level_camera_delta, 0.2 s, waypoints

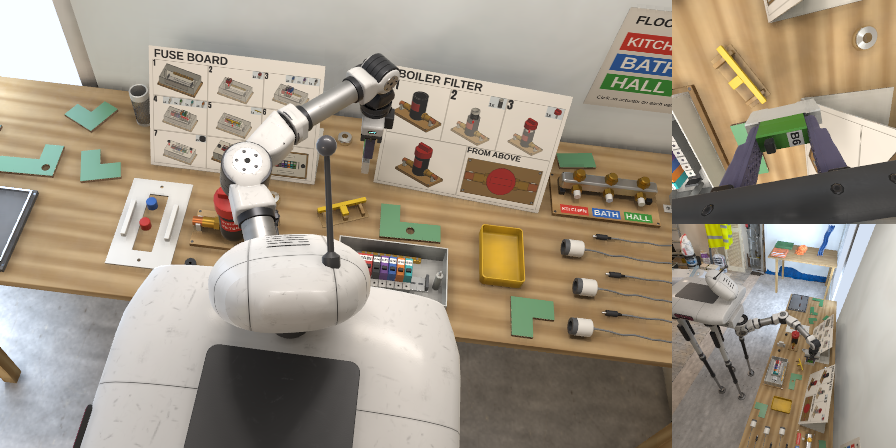R 137 1206 1039, -1 100 1, 10 0 100, 44. Base. Camera 2237, 4 83 56, 100 -5 0

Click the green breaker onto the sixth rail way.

R523500447499501500490 B500500500
